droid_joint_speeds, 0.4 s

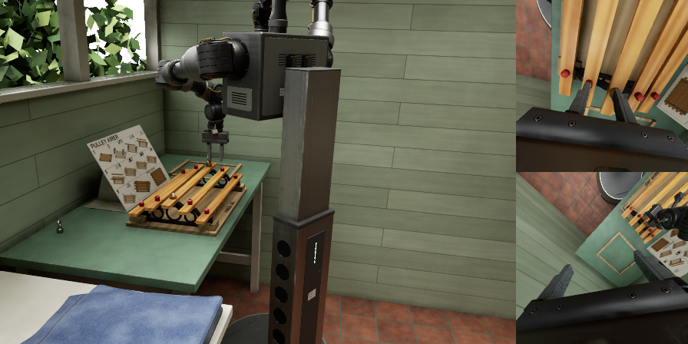R joints -21 146 38 117 -63 45 159, 428 -318 562, 0 0 -100, 0 100 0, 110. L joints 79 -8 -109 85 -71 -9 129, 425 -47 144, 0 -1 -100, 82 57 0, 41. Torso joints 935. Base. Camera -946 1123 642, 66 -69 -30, -72 -70 3

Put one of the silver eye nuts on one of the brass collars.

[0.00, -0.01, -0.01, 0.00, 0.00, -0.01, -0.01, 0.00, -0.03, -0.04, 0.06, -0.37, -0.02, 0.07, 0.34, 0.62, 0.001, 0.000, 0.000, 0.000]
